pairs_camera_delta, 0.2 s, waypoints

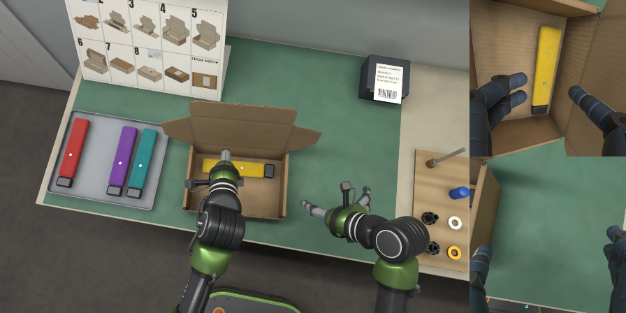R 245 104 867, 8 -25 96, 98 -17 -12, 126, tips 0 -75 145, 12 74 146, -12 74 147. L -22 41 893, 1 -12 99, 3 -99 -12, 48, tips 0 33 146, 12 -32 146, -12 -32 146. Base. Camera 1760, 1 -26 -97

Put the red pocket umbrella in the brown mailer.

R: position x=-1 y=+0 z=+0 thumb thumb_x=+0 thumb_y=+0 thumb_z=+1 index index_x=+0 index_y=+0 index_z=+0 middle middle_x=+0 middle_y=+0 middle_z=+0 | L: position x=-39 y=-3 z=-4 rotation rx=-1.5 ry=-1.2 rz=-8.5 thumb thumb_x=+0 thumb_y=+0 thumb_z=+0 index index_x=+0 index_y=+0 index_z=+0 | base forward=+0 left=+0 turn_left=+0.0
